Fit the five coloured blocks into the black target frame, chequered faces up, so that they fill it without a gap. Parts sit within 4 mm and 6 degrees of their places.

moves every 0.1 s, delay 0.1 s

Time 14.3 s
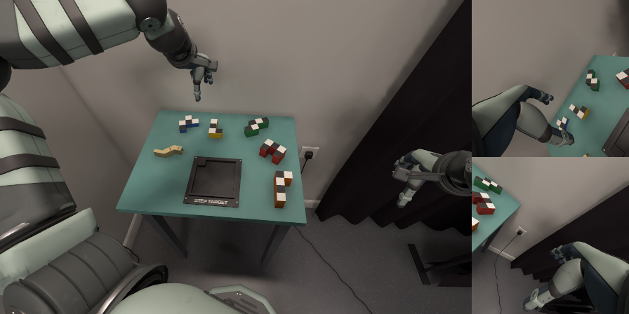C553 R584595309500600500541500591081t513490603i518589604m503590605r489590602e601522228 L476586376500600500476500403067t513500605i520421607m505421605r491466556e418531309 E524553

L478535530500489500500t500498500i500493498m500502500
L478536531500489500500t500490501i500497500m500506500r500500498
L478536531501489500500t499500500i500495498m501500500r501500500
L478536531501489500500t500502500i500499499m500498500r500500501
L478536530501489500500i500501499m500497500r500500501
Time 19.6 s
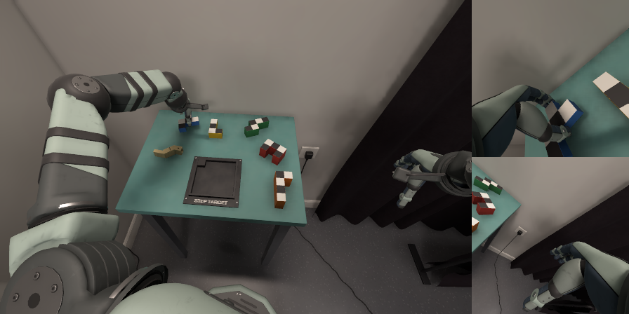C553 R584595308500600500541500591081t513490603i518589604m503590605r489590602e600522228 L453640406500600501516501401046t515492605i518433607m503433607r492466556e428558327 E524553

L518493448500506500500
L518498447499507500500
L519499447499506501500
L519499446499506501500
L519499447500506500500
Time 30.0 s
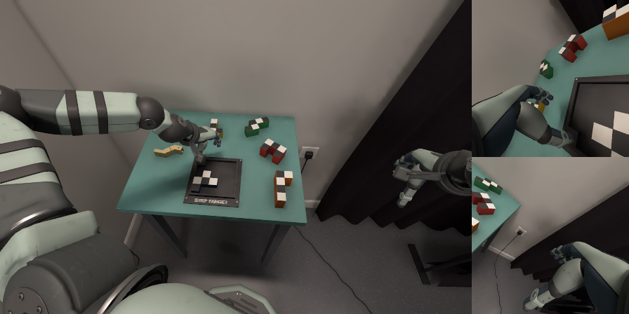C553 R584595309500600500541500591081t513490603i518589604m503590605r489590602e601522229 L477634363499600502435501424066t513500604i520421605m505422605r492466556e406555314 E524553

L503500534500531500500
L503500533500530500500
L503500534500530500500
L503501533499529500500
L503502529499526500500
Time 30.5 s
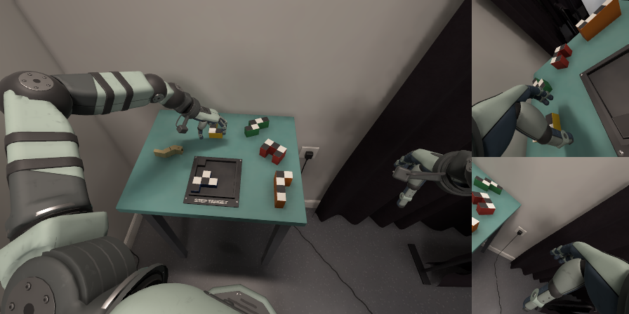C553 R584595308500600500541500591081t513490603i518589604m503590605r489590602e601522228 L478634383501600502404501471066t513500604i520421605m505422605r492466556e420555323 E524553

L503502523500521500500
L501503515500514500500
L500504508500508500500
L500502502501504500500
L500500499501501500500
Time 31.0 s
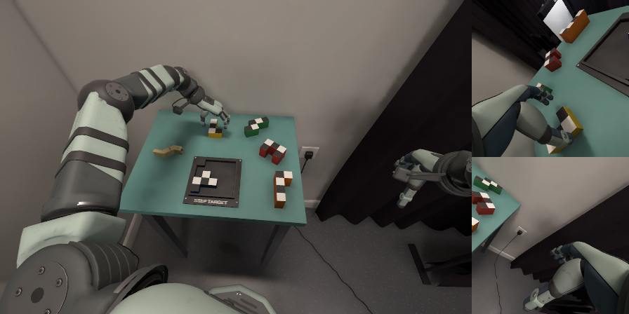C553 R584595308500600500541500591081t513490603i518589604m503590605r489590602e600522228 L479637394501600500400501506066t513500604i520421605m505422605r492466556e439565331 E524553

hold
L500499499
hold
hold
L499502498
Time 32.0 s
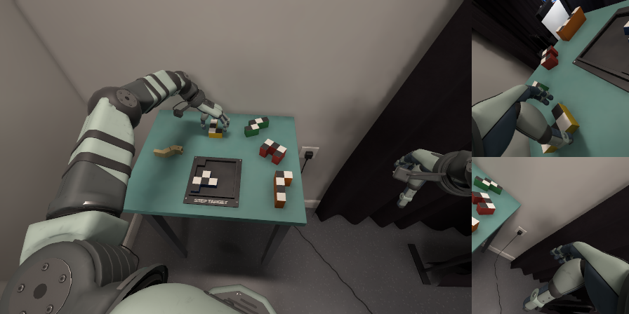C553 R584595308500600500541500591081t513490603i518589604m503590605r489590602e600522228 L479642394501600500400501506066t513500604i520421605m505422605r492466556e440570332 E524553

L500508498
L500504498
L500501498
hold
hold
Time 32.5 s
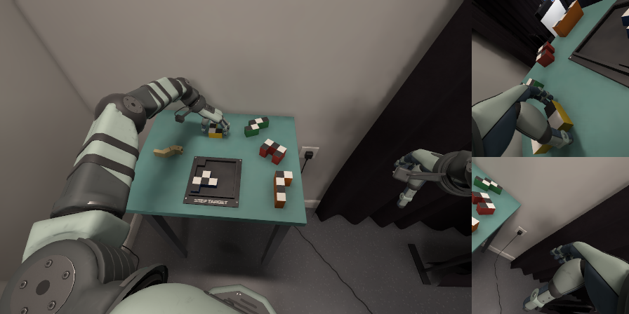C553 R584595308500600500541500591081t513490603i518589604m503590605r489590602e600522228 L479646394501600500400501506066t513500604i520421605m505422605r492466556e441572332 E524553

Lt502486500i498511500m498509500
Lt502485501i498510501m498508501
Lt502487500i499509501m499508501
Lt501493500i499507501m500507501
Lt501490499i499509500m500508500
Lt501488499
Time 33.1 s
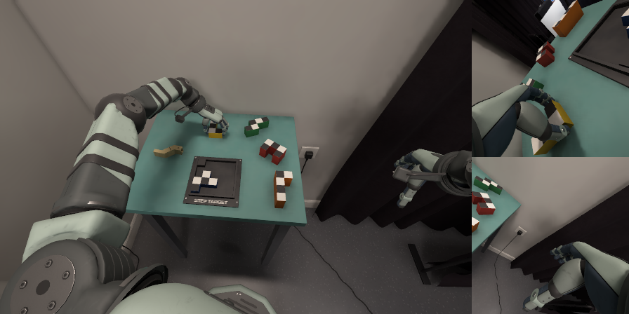C553 R584595308500600500541500591081t513490603i518589604m503590605r489590602e600522228 L479646394501600500400501506047t515490605i518430606m503430607r492466556e441572332 E524553

hold
hold
hold
L500493498
L500486496500498500500
L502478488500491500500
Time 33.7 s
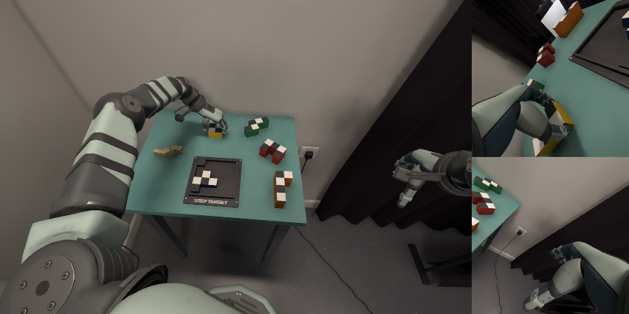C553 R584595308500600500541500591081t513490603i518589604m503590605r489590602e600522228 L479643394501600500400501505047t515490605i518431606m503431607r492466556e439570331 E524553

L503474477500484500500e464465488
L504477468500479500500
L505484462500474501500
L506492458500471501500
L507496456500469500500
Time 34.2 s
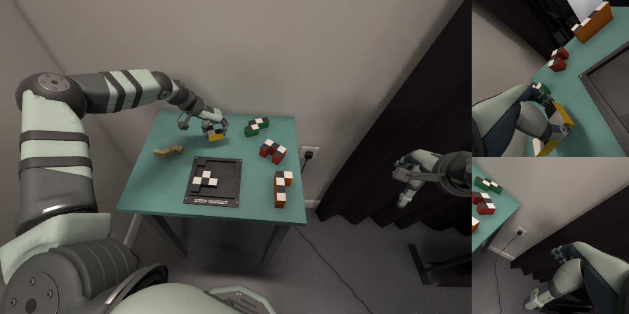C553 R584595308500600500541500591081t513490603i518589604m503590605r489590602e601522228 L481634378500600500407500464046t515490605i518431606m503431607r492466556e417556322 E524553

L508498455500469500500
L508499454500468500500
L508499455500468501500
L507499456500468501500e514490506
L507499460500469501500
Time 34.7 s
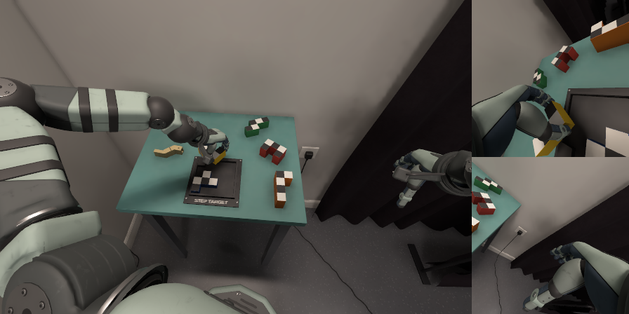C553 R584595309500600500541500591081t513490603i518589604m503590605r489590602e601522229 L485634357500600500438500422046t515490605i518431606m503431607r492466556e410554317 E524553

L507500465500471500500
L508501470500474500500
L506502473500478500500
L503502475500482500500
L499502481500488500500
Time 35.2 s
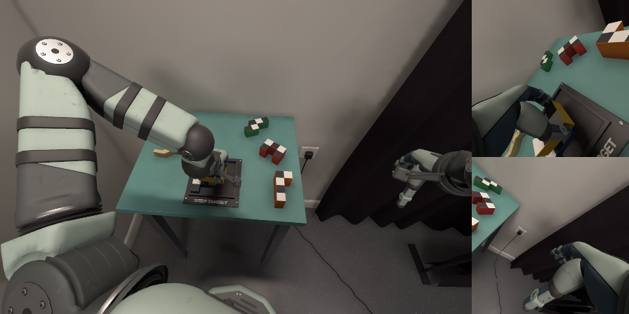C553 R584595308500600500541500591081t513490603i518589604m503590605r489590602e600522228 L488635339500600501482501402046t515490605i518431606m503431607r492466556e438541324 E524553

L498502486500493500500
L498502493
L499501498500499501500
hold
hold
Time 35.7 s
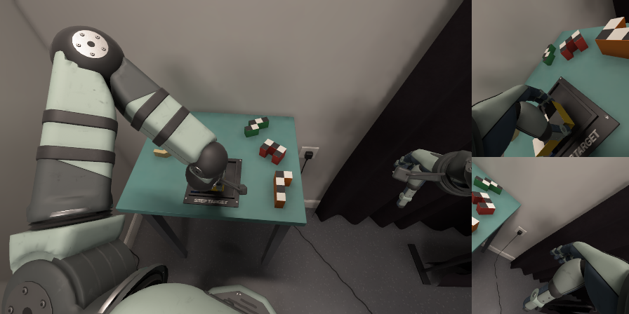C553 R584595308500600500541500591081t513490603i518589604m503590605r489590602e600522228 L488636335500600501489501401046t515490605i518431606m503431607r492466556e447540325 E524553

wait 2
L500500499
L500502499501500501500
L501504499e511498500
L501504499e510497499
L500504499e506499500
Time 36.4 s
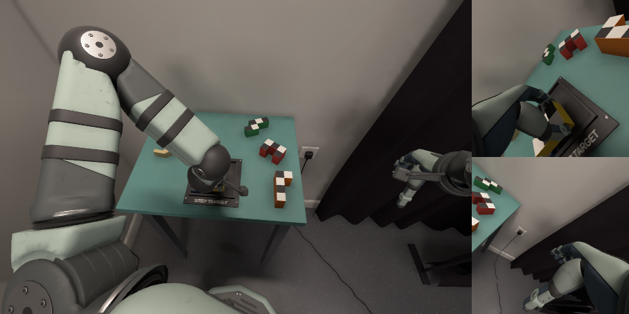C553 R584595308500600500541500591081t513490603i518589604m503590605r489590602e600522228 L488637335499600501489501401046t515490605i518431606m503431607r492466556e450539324 E524553

L499504499
L499505499
L499505499
L499505499
L499504499
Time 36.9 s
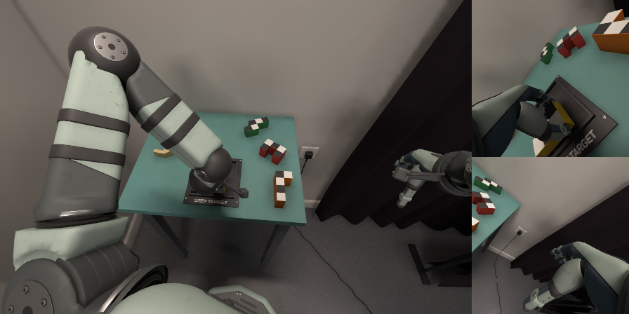C553 R584595308500600500541500591081t513490603i518589604m503590605r489590602e600522228 L488640335499600501489501401046t515490605i518431606m503431607r492466556e452541325 E524553

L499504500
L499504500
L499504500
L499504499
L499505499
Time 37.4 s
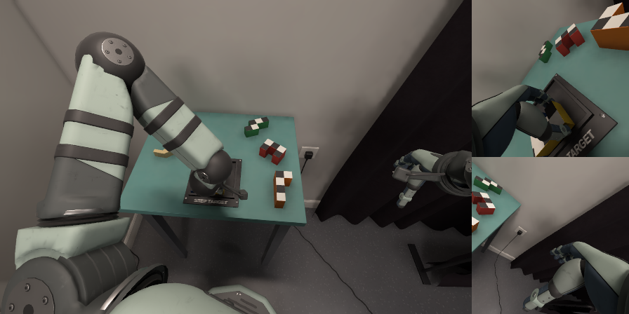C553 R584595308500600500541500591081t513490603i518589604m503590605r489590602e600522228 L488643336499600501489501401046t515490605i518431606m503431607r492466556e452543326 E524553

L499505499
L499504499
L499503499
hold
hold
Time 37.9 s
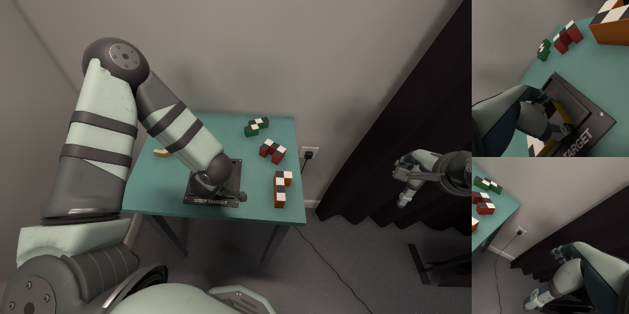C553 R584595308500600500541500591081t513490603i518589604m503590605r489590602e600522229 L487645336499600502489501401046t515490605i518431606m503431607r492466556e453545327 E524553

Lt498507500i500496500m500493500
Lt497512500i500493500m500490500
Lt497514499i500491500m500490500
L500500499t498508499i500496500m500496500
L500500499t500499499i500501499m500501499
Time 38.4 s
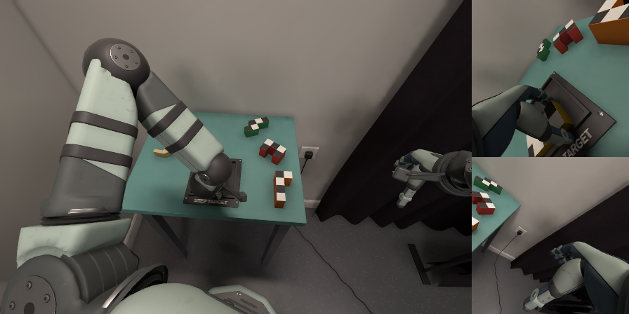C553 R584595308500600500541500591081t513490603i518589604m503590605r489590602e600522228 L487645336499600501489501401068t512503605i518423606m503421607r492466556e453545327 E524553

Lt500495500i500501500m500503499
Li500501499
Li500501499
Lm501501499
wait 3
L500492500t500502500i502495500m502496500
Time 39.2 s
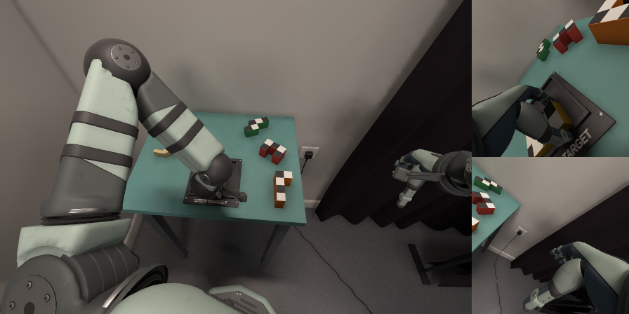C553 R584595308500600500541500591081t513490603i518589604m503590605r489590602e600522228 L487645336499600501489501401059t512498605i518426605m504425605r492466556e453545327 E524553

L501484503500499500500
L506476513500497500500m501497500
L511473524500495500500
L516478535500494499500
L519487542500492499500
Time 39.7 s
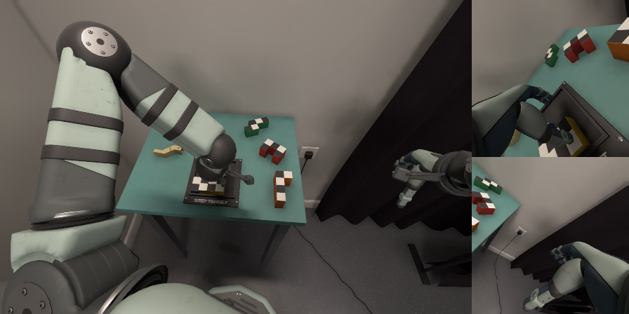C553 R584595309500600501541499591081t513490603i518589604m503590605r489590602e600522229 L492634346499600501495501400066t512500605i520421605m505422605r492466556e449538324 E524553

L521494547500491499500e512509505
L521498547500491500500e519512506
L521500546500492500500e523514506
L521499547500492499500
L521499547501491499500
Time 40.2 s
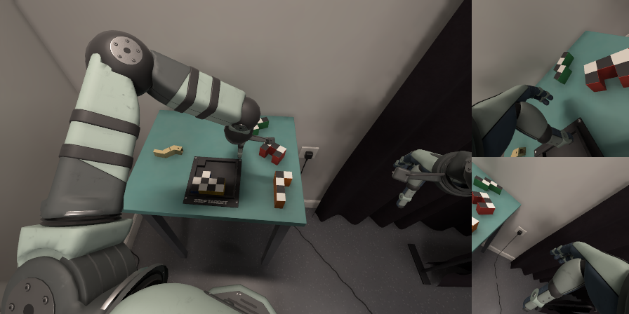C553 R584595308500600500541500591081t513490603i518589604m503590605r489590602e600522228 L503633371500600500511500401066t512500605i520421605m505422605r492466556e459544326 E524553

L520499547501491499500
L521500546501491499500
L519501544501492500500
L517501539501493500500
L514502532501494499500
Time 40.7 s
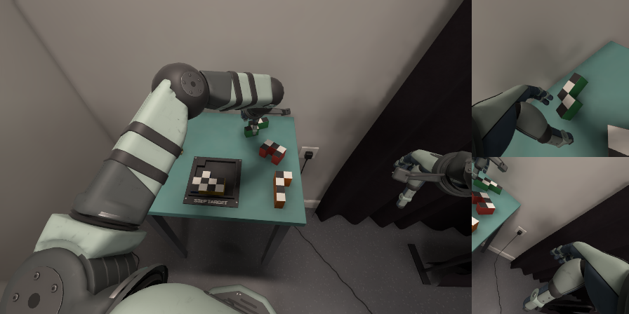C553 R584595308500600500541500591081t513490603i518589604m503590605r489590602e600522228 L513634393500600499525499403066t512500605i520421605m505422605r492466556e475554326 E524553

L509504521502496499500
L505504511
L501501504501499500500
hold
hold
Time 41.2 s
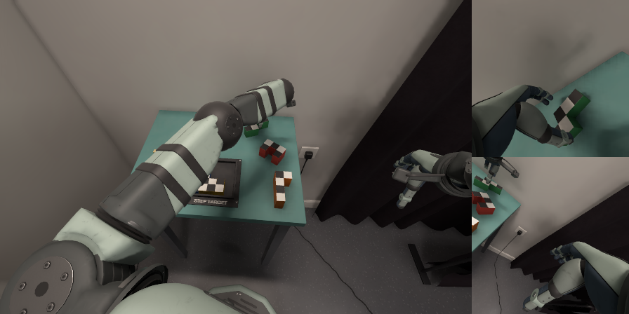C553 R584595308500600500541500591081t513490603i518589604m503590605r489590602e600522228 L517636401500600500531500405066t512500605i520421605m505422605r492466556e489569322 E524553

hold
L498500498
hold
L498502497
L497505497501500499500
L496511497
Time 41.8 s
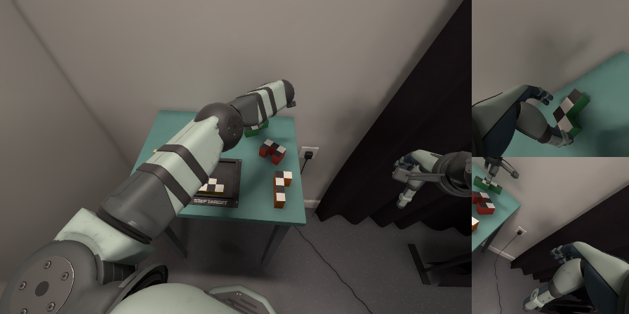C553 R584595308500600500541500591081t513490603i518589604m503590605r489590602e600522228 L517637401501600501531500405066t512500605i520421605m505422605r492466556e489569322 E524553

L496515497
L498516497
L499512498
L499509498
L499504498
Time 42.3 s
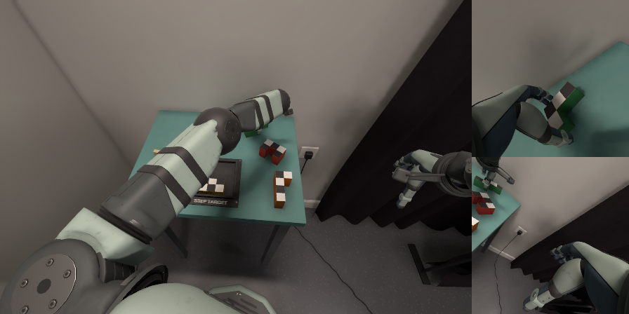C553 R584595308500600500541500591081t513490603i518589604m503590605r489590602e600522228 L517645401501600501531501405066t512500605i520421605m505422605r492466556e489574322 E524553

L498502498
hold
hold
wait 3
L497499497
L496499497
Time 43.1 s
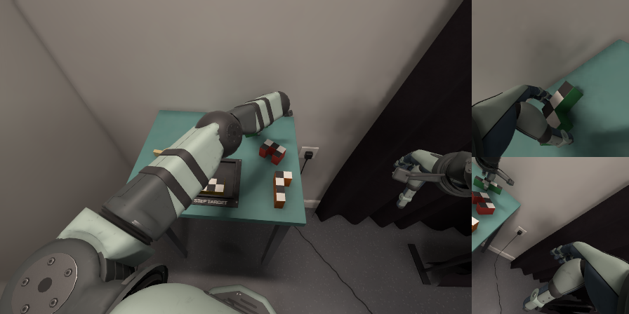C553 R584595308500600500541500591081t513490603i518589604m503590605r489590602e600522228 L517645401501600501531500405066t512500605i520421605m505422605r492466556e489574322 E524553

hold
hold
hold
Lt502488500i498511500m498509500
Lt502485500i499510501m498508501
Lt502487500i499509501m498507501
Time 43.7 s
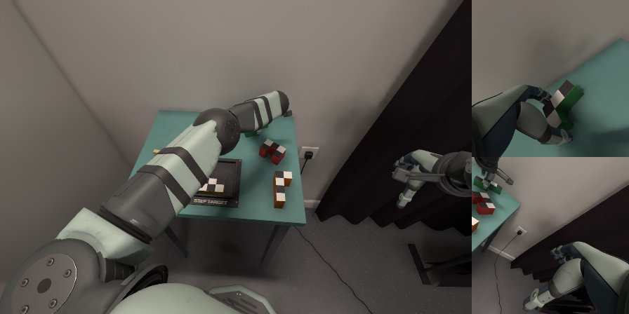C553 R584595308500600500541500591081t513490603i518589604m503590605r489590602e600522228 L516645401501600501531501405051t514491605i519429605m504428605r492466556e488574322 E524553

Lt501493500i500507501m499507501
Lt502490499i499509500m500507500
Lt502488499m500508500
Li499507500m500509499
Lt500487499i500506500m500510499
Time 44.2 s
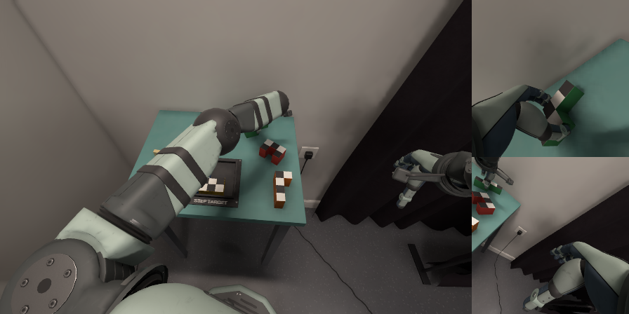C553 R584595308500600500541500591081t513490603i518589604m503590605r489590602e600522228 L516645401501600501531501405046t515490605i518431606m503431607r492466556e488574322 E524553

hold
Lt499487498m501508498
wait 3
L498493498
L497486497500502500500
L493476492500507500500
